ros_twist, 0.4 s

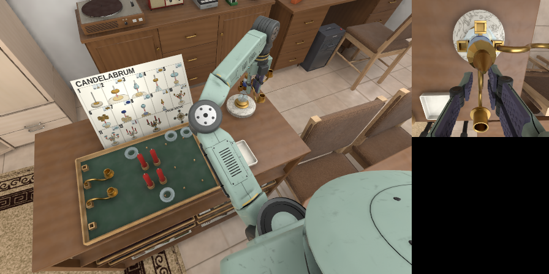R 751 -199 167, -3 -3 -100, 8 -100 3, 24. Base. Camera 210 206 763, 52 -19 -83, -32 -95 2

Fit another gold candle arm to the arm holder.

twist: {linear: {x: 0.001, y: 0.001, z: 0.049}, angular: {x: 0.00, y: 0.00, z: 0.00}}
gripper: {position: 0.024}
cmd_vel: {linear: {x: 0.000, y: 0.000}, angular: {z: 0.000}}
